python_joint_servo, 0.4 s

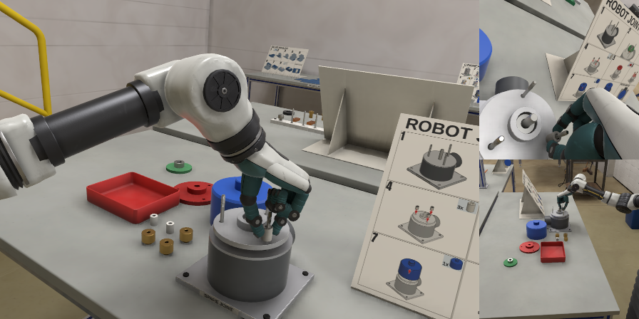R joints 33 55 70 39 -72 13, 498 -663 122, 0 0 -100, 86 -51 0, 3, tips 15 34 124, 16 58 125, 6 45 62, -10 42 56, -22 42 51. Torso joints 335. Base. Camera 79 -900 387, 77 54 -33, 60 -80 8
arm.servo_j([0.580, 0.958, 1.221, 0.679, -1.252, 0.233])
arm.gripper.move(0.003)
arm.move_thumb(0.015, 0.034, 0.124)
arm.move_index(0.016, 0.058, 0.125)
arm.move_middle(0.006, 0.045, 0.062)
arm.move_ring(-0.010, 0.042, 0.056)
arm.move_little(-0.022, 0.042, 0.051)
torso.move(0.335)
base.move(0.000, 0.000, 0.000)

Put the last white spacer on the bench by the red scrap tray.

arm.servo_j([0.589, 0.968, 1.234, 0.685, -1.272, 0.236])
arm.gripper.move(0.000)
arm.move_thumb(0.016, 0.040, 0.122)
arm.move_index(0.017, 0.051, 0.122)
arm.move_little(-0.021, 0.042, 0.051)
